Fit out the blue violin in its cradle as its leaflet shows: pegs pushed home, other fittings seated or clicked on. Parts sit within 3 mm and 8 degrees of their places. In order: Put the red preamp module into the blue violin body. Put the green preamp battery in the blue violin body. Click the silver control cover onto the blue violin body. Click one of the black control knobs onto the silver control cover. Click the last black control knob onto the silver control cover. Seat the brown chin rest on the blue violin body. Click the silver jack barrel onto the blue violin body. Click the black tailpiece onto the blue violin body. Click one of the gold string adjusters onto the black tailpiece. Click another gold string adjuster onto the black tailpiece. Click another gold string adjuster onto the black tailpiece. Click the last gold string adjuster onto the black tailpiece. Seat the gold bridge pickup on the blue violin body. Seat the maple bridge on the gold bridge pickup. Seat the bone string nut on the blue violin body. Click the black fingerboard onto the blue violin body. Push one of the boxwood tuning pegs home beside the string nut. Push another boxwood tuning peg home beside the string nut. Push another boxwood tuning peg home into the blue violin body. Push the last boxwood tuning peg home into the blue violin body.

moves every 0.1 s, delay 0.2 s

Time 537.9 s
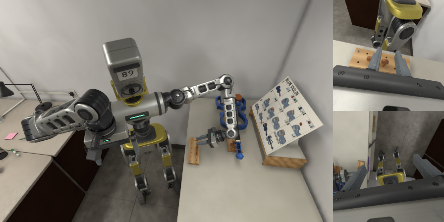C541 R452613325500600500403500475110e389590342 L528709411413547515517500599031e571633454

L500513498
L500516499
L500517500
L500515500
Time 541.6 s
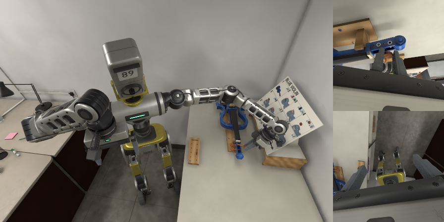C541 R452613325500600500403500475110e389590342 L598706391449585509461486409020e576643433

L510518497505490496500
L503516499502497498500
L501509500
hold
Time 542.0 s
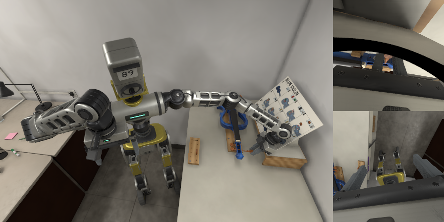C541 R452613325500600500403500475110e389589342 L605714389454588508483500401020e575646427

hold
hold
L499500499
L498500498499501502500
L498500499
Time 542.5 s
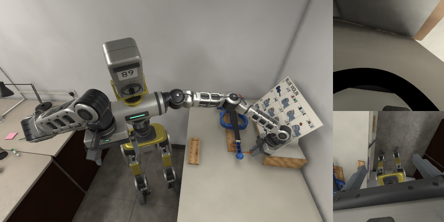C541 R452613325500600500403500475110e389589342 L605715389454588508483500401020e575646427

hold
L499500500
L498500500
L497500501
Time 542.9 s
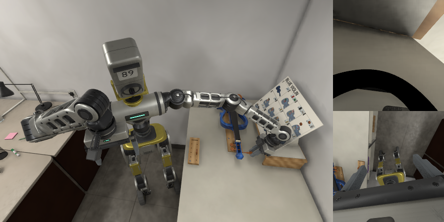C541 R452613325500600500403500475110e389589342 L604715389453588508482499402020e575646427

L496500501
L495500501
L495500501
L495499501
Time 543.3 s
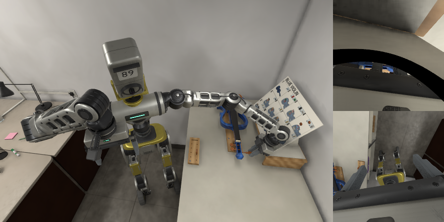C541 R452613325500600500403500475110e389589342 L602715389453588508482499402020e575646429

L495499501
L495500501
L495500501
L495500501
